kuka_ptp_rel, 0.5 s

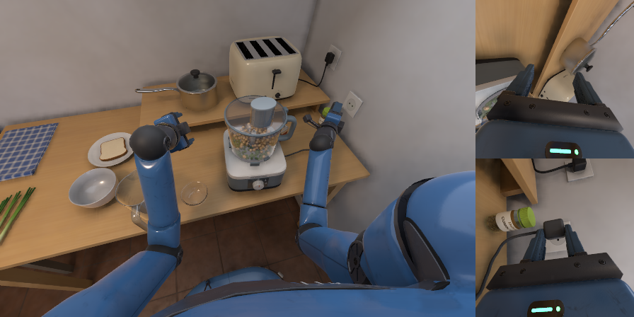R joints 28 14 101 -36 -30 122, 618 -574 150, 71 -71 0, 0 0 100, 39. L joints -20 25 130 -3 -101 -65, 585 40 220, 78 -24 -58, 63 23 74, 78. Torso joints 507. Base. Camera 103 -19 646, 59 -15 -79, -25 -97 0

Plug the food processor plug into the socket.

R: PTP_REL {A1 1.37, A2 1.01, A3 -1.43, A4 1.96, A5 1.06, A6 -1.59}
R: GRIP(29.0)
